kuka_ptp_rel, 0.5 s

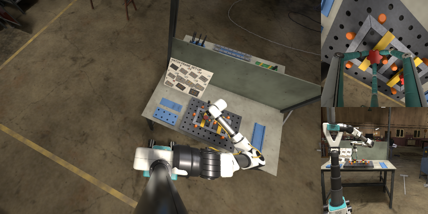R joints 6 61 -27 122 55 -90 142, 400 -374 924, 0 0 -100, -19 -98 0, 38, tips 0 -25 198, 23 12 198, -21 13 198. Torso joints 546. Base. Camera 28 -5 2044, 36 4 -93, 11 -99 -1

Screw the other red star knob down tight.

PTP_REL {A1 -0.25, A2 -0.12, A3 0.50, A4 0.09, A5 0.09, A6 -0.21, A7 1.80}
GRIP(22.8)
